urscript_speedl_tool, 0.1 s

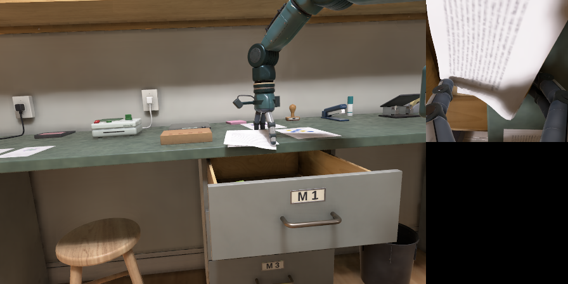R 145 135 759, 0 100 -3, -16 3 99, 85, tips 0 -60 122, 10 39 123, -10 39 123. Camera 336, -1 18 98, 100 5 0

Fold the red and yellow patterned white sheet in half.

speedl(in_tool([0.002, 0.009, -0.034, 0.00, 0.00, 0.00]), a=5)
rq_move(52)
set_thumb([0.000, 0.000, 0.000])
set_index([0.000, 0.000, 0.000])
set_middle([0.000, 0.000, 0.000])
